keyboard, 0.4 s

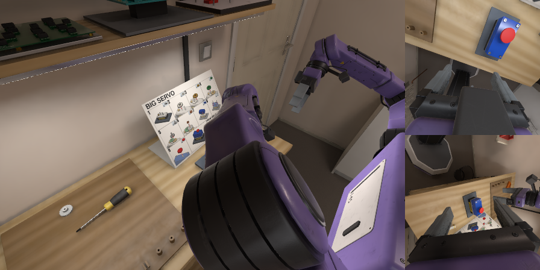R 329 372 551, -43 75 -49, -49 -66 -57, 94. L 94 460 392, 0 100 1, 56 -1 83, 94. Base. Camera 1523, 0 68 73, 100 -1 0

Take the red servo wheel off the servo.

L> w1 B 84 -5 -6.8
